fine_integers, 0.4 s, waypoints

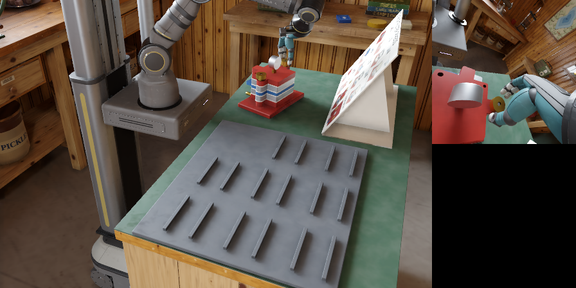R 437 171 132, 0 0 -100, -62 79 0, 44, tips 13 11 105, 17 68 105, 3 68 105. Base. Camera 728 -1112 657, -32 77 -55, 92 38 -1
43686,17130,13232,10247,-29687,-2,4391,1256,1112,10460,1736,6755,10536,329,6770,10548,0,0,0

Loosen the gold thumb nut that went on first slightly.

43731,17201,12273,9946,-29793,2,4364,1204,1057,10469,1734,6762,10533,330,6828,10574,1,5,1
